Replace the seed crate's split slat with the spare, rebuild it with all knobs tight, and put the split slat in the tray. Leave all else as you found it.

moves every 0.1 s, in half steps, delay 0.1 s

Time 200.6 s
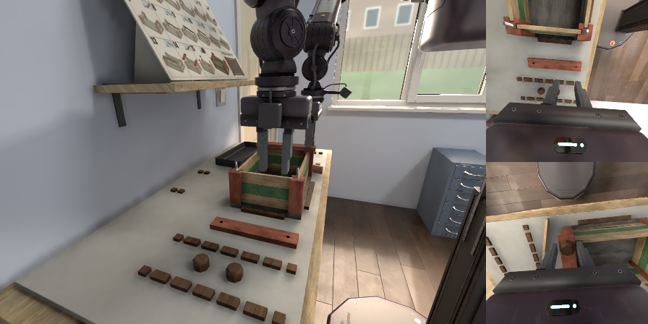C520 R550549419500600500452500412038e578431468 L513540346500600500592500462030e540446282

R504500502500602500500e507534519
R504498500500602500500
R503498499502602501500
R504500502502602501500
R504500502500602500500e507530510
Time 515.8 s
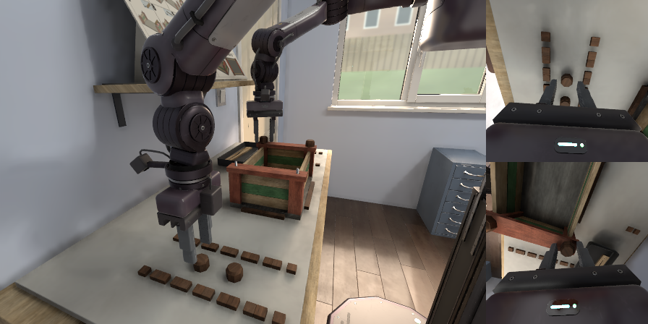C520 R516550432500600500400500497038e575446463 L478570329500600500537500593040e530455297

hold
hold
hold
hold
R504498500500522500500
R504498500500546500500
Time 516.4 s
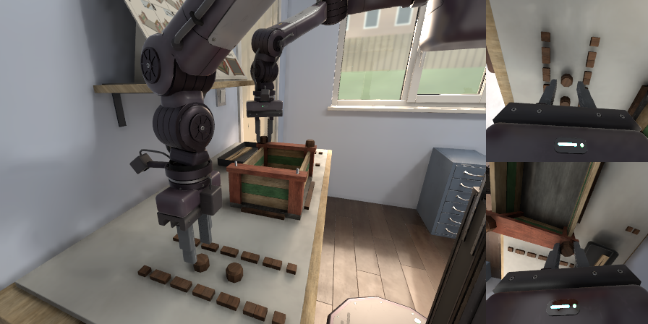C520 R516550432500600500400500499026e575446464 L478570329500600500537500593040e530455297

R504498500500572500500
R504498500500592500500
R507500499500600500500
R507500499500602500500
R507500499498604499500
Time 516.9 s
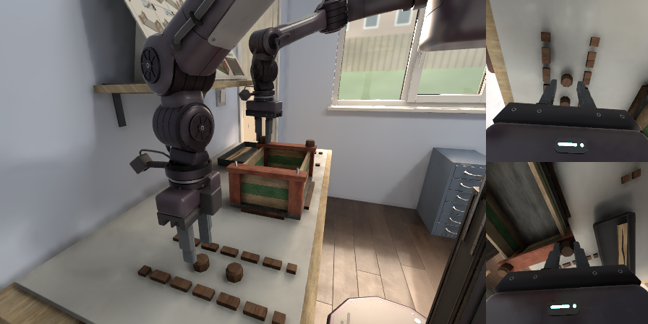C520 R516550432500600500429500571026e577452465 L478570329500600500537500593040e530455297

R508500497498602499500
R508500497498602499500e501522494
R510500498500602500500e501518494
R509500495500602500500e503522493
R509500495498600499500e504522491
